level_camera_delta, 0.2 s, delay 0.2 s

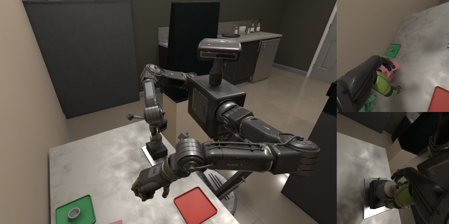R -66 577 708, 1 100 1, 10 -1 100, 67, tips 15 5 125, 24 88 125, 6 87 125, -10 41 66, -22 39 59. L -52 524 357, 0 100 1, 99 0 -12, 56, tips 15 -11 124, 24 -82 126, 6 -82 125, -10 -40 66, -21 -39 60. Base. Camera 1523, 0 53 85, 100 1 0

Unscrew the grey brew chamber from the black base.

R501520499500503501484t500508500i500491500m500491500r500500500l500500500 L500499500500500500501t500500500i500500500m500500500r500500500l500500500 B500500500
